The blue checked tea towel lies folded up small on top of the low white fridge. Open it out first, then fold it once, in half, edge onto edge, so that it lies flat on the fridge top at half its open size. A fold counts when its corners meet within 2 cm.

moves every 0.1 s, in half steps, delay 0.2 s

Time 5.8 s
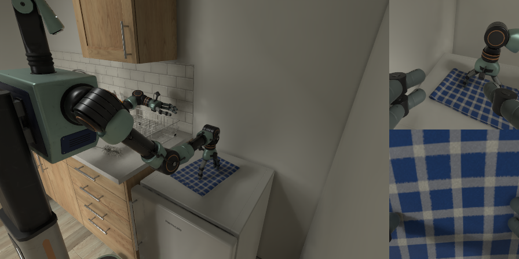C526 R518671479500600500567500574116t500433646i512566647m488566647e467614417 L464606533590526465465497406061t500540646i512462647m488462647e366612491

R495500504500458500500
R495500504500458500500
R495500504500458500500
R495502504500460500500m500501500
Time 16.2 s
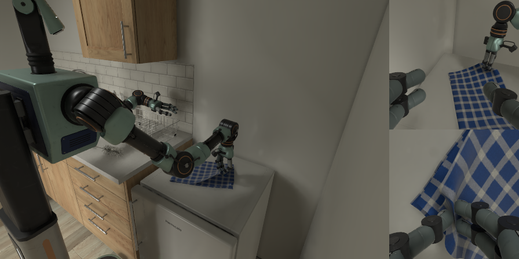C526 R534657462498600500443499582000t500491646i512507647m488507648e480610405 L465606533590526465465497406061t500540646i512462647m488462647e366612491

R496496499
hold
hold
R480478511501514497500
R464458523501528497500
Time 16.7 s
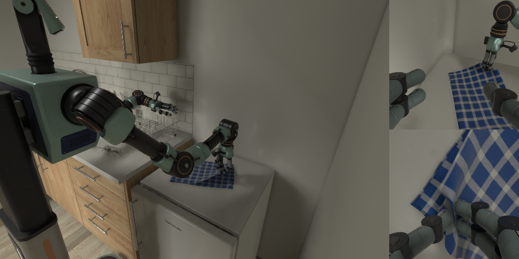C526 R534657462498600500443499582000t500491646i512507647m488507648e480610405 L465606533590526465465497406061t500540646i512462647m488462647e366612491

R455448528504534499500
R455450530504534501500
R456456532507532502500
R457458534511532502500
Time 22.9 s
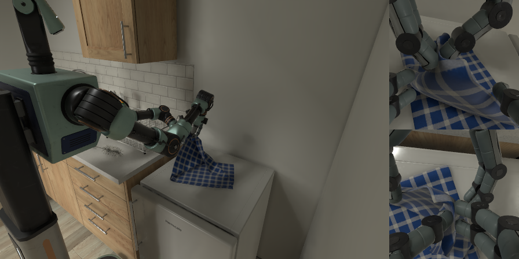C526 R497629505480595522545489589000t500491646i512507647m488507647e466604432 L490637504567549444443485419081t500550646i512451647m488451647e388594488

L500498506t500497500i500505500m500505500
L497496503t500499500i500505500m500505500
Lt500499500i500505500m500505500
Lt500498500i500505500m500505500
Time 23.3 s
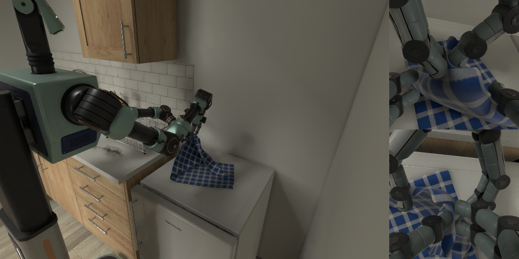C526 R496628506480595522545489588000t500491646i512507647m488507647e465604433 L491637505567549444443485419073t500545646i512455647m488455647e390586492

Lt500496500i500505500m500505500
Lt500496500i500505500m500505500
Lt500496500i500505500m500505500
Lt500495500i500505500m500505500
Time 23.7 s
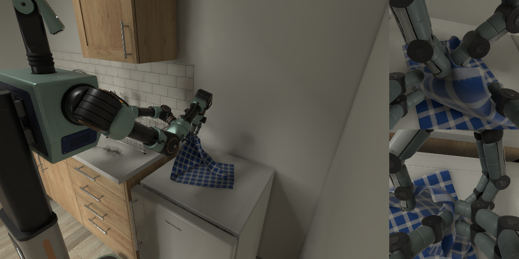C526 R496628506480595522545489589000t500491646i512507647m488507647e465604433 L491637506567549444443485419065t500543646i512461647m488461647e390585492

Lt500495500i500505500m500505500
Lt500495500i500505500m500505500
Lt500495500i500505500m500505500
Lt500495500i500505500m500505500
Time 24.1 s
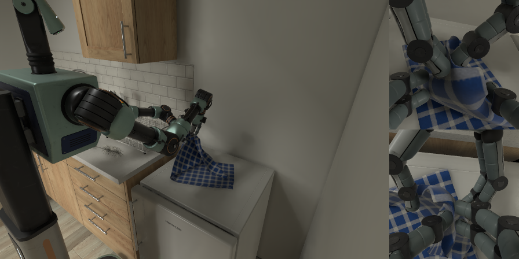C526 R496628506480595522545489589000t500491646i512507647m488507647e465604433 L491637506567549444443485419054t500538646i512467647m488467647e390585492

R495496498 Lt500494500i500505500m500505500
Lt500494500i500505500m500505500
Lt500494500i500505500m500505500
R497498499 Lt500494500i500505500m500505500
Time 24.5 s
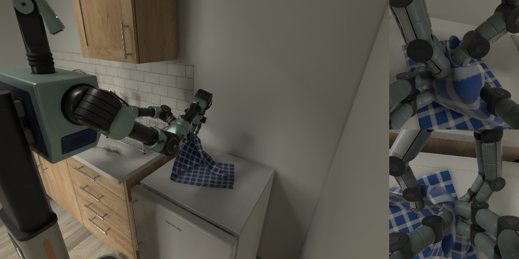C526 R496628506480595522545489588000t500491646i512507647m488507647e465604433 L491637506567549444443485419043t500532646i512472647m488472647e390585492

Lt500494500i500505500m500505500
Lt500494500i500505500m500505500
Lt500494500i500505500m500505500
Lt500494500i500505500m500505500
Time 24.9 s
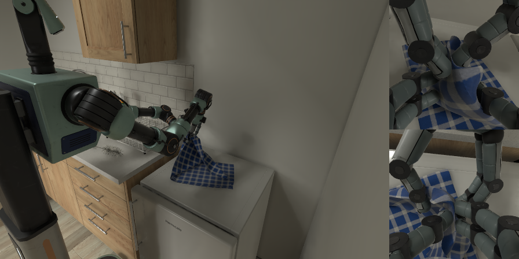C526 R495628506480595522545489589000t500491646i512507647m488507647e465604433 L491637506567549444443485419030t500525646i512478647m488478647e390585492

Lt500494500i500505500m500505500
Lt500494500i500505500m500505500
Lt500494500i500505500m500505500
Lt500494500i500505500m500505500
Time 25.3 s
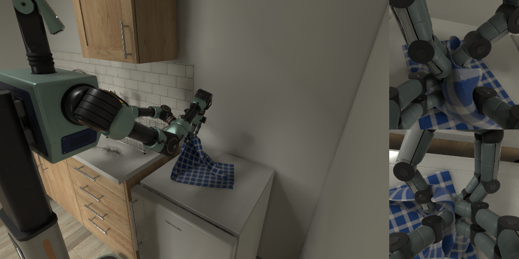C526 R496628506480595522545489589000t500491646i512507647m488507647e465604433 L491637506567549444443485419017t500518646i512483647m488483647e390585492

Lt500494500i500505500m500505500
Lt500494500i500505500m500505500
Lt500494500i500506500m500506500
Lt500494500i500506500m500506500
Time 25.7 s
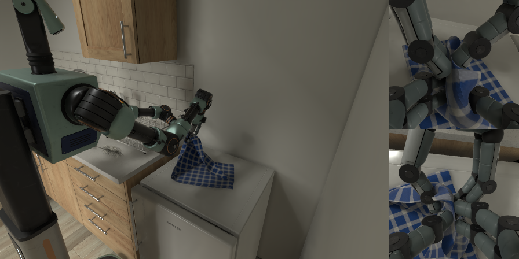C526 R496628506480595522545489589000t500491646i512507647m488507647e465604433 L491637506567549444443485419005t500511646i512489647m488489647e390585492

Lt500494500i500506500m500506500
Lt500497499i500507499m500507499
Lt500493497i500506498m500505498
Lt500483492i500513494m500513494
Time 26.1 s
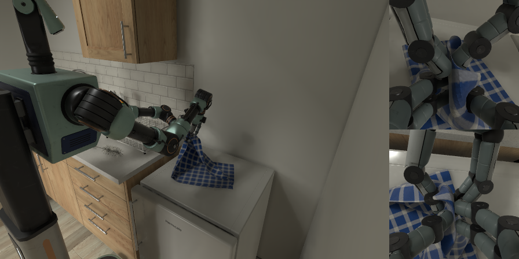C526 R496628506480595522545489589000t500491646i512507647m488507647e465604433 L491637506567549444443485419000t500508647i512492648m488492648e390585492

Lt500474486i500519490m500518490
Lt500471483i500522488m500521489
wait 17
Rt500521488i500485492m500484491
Rt500506495i500497497m500498496
Rt500491499i500511499m500511499
Rt500486500i500514500m500515500
Rt500484501i500516501m500517501
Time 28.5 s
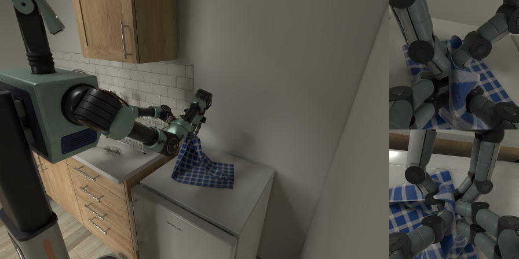C526 R495628506480595522545489589000t500491646i512508647m488506647e465604433 L491637506567549444443485419000t500507647i512493648m488494648e390585492

Rt500491501i500509501m500510501
Rt500497500i500503500m500504500
Rt500499500i500501500m500501500
R509478490506502500500t500493500i500507500m500507500
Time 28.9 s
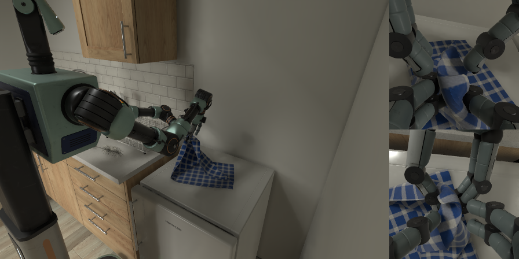C526 R496628506480595522545489588029t500476646i512523647m488522647e465604433 L491638506567549444443485419000t500506647i512494647m488494648e390585492

R526450478513504500500
R536450469513512502500 L494496496
R537474466510520503500
R535496467504526505500
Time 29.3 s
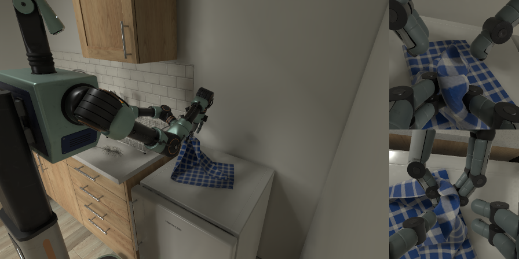C526 R498623504480594526547485587039t500471646i512527647m488527647e468604431 L491637506567549444443485419000t500506647i512494647m488494648e390585492

R531504468498530507500
R529508467494532506500
R529510467492534507500
R528510465489536506500
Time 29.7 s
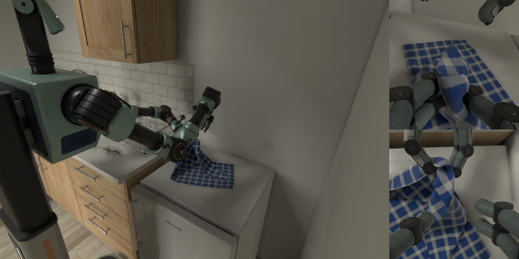C526 R506621497483593533562484577043t500469646i512530647m488530647e474605423 L491638506567549444443485419000t500506647i512494647m488494648e391584493

R526512464489536506500
R524514464489534506500
R524516464489534506500
R522516465489534504500
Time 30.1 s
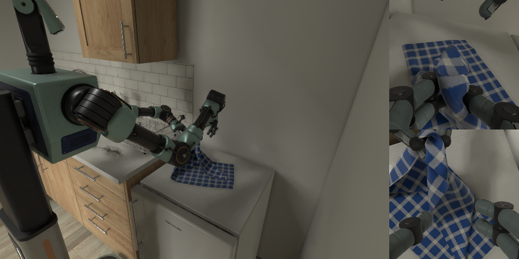C526 R513624490486594531580492559043t500469646i512530647m488530647e477607417 L491638506567549444443485419000t500506647i512494647m488494648e391584493

R521516468489534504500
R519516468489534504500
R519516468489536504500
R519516468489536504500
